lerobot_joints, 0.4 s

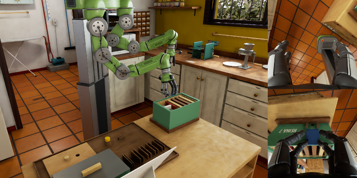R joints -42 6 26 75 23 -125 24, 487 48 147, 31 -20 -93, 54 84 0, 38, tips 19 -27 147, 18 27 147, -18 22 149, -18 -20 149. L joints 27 -39 96 55 60 -147 123, 395 355 256, 0 0 -100, 0 -100 0, 126, tips 18 74 147, 18 -74 147, -18 -74 147, -18 74 147. Torso joints 830. Base. Camera 787 -1255 725, -38 85 -38, 92 40 -1
{"right_j1.pos": -41.8, "right_j2.pos": 6.3, "right_j3.pos": 25.9, "right_j4.pos": 75.1, "right_j5.pos": 23.2, "right_j6.pos": -125.4, "right_j7.pos": 23.6, "right_grip.pos": 30, "right_thumb_x.pos": 18.7, "right_thumb_y.pos": -26.9, "right_thumb_z.pos": 146.7, "right_index_x.pos": 18.4, "right_index_y.pos": 26.7, "right_index_z.pos": 146.6, "right_middle_x.pos": -18.4, "right_middle_y.pos": 21.5, "right_middle_z.pos": 149.4, "right_ring_x.pos": -18.4, "right_ring_y.pos": -20.0, "right_ring_z.pos": 149.4, "left_j1.pos": 26.6, "left_j2.pos": -39.4, "left_j3.pos": 96.3, "left_j4.pos": 55.4, "left_j5.pos": 59.6, "left_j6.pos": -147.3, "left_j7.pos": 123.0, "left_grip.pos": 100, "left_thumb_x.pos": 18.4, "left_thumb_y.pos": 74.0, "left_thumb_z.pos": 146.6, "left_index_x.pos": 18.4, "left_index_y.pos": -74.1, "left_index_z.pos": 146.5, "left_middle_x.pos": -18.4, "left_middle_y.pos": -74.1, "left_middle_z.pos": 146.5, "left_ring_x.pos": -18.4, "left_ring_y.pos": 74.1, "left_ring_z.pos": 146.5, "t1.pos": 830.1, "forward.pos": 0.0, "left.pos": 0.0, "turn_left.pos": 0.0}

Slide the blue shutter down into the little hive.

{"right_j1.pos": -42.1, "right_j2.pos": 6.6, "right_j3.pos": 25.5, "right_j4.pos": 74.7, "right_j5.pos": 22.2, "right_j6.pos": -124.9, "right_j7.pos": 23.5, "right_grip.pos": 30, "right_thumb_x.pos": 18.7, "right_thumb_y.pos": -26.6, "right_thumb_z.pos": 146.8, "right_index_x.pos": 18.4, "right_index_y.pos": 26.6, "right_index_z.pos": 146.4, "right_middle_x.pos": -18.4, "right_middle_y.pos": 12.0, "right_middle_z.pos": 147.1, "right_ring_x.pos": -18.4, "right_ring_y.pos": -10.3, "right_ring_z.pos": 147.1, "left_j1.pos": 26.5, "left_j2.pos": -39.3, "left_j3.pos": 96.3, "left_j4.pos": 55.4, "left_j5.pos": 59.6, "left_j6.pos": -147.3, "left_j7.pos": 123.0, "left_grip.pos": 100, "left_thumb_x.pos": 18.4, "left_thumb_y.pos": 74.0, "left_thumb_z.pos": 146.6, "left_index_x.pos": 18.4, "left_index_y.pos": -74.1, "left_index_z.pos": 146.5, "left_middle_x.pos": -18.4, "left_middle_y.pos": -74.1, "left_middle_z.pos": 146.5, "left_ring_x.pos": -18.4, "left_ring_y.pos": 74.1, "left_ring_z.pos": 146.5, "t1.pos": 830.1, "forward.pos": -0.1, "left.pos": 0.0, "turn_left.pos": 0.0}
